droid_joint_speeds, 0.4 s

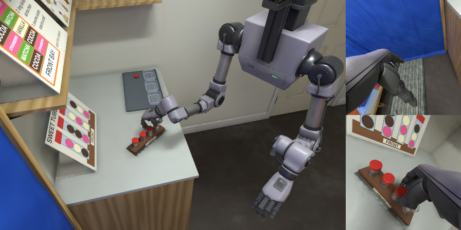R joints 12 -4 95 -37 -89 63, 493 -343 73, 3 0 -100, 38 -92 1, 26, tips 16 26 124, 22 68 125, 5 67 125, -12 43 56, -28 40 51. L joints 4 14 127 11 -93 8, 457 312 154, 0 0 -100, -100 0 0, 96, tips 15 12 123, 26 -105 124, 5 -106 125, -16 -106 122, -40 -102 103. Torso joints 619. Base. Camera 1023 394 1040, -50 -52 -70, -72 69 0

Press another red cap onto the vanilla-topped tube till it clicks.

[0.03, 0.00, 0.05, 0.00, -0.06, -0.05, 0.89, -0.003, 0.002, 0.001, 0.000, 0.000, 0.000, 0.000, 0.000, 0.000, 0.000, 0.000, 0.000, 0.000, 0.000, 0.000, 0.00, 0.00, 0.00, 0.00, 0.00, 0.00, 0.00, 0.000, 0.000, 0.000, 0.000, 0.000, 0.000, 0.000, 0.000, 0.000, 0.000, 0.000, 0.000, 0.000, 0.000, 0.000, 0.000, 0.000, 0.000, 0.000]
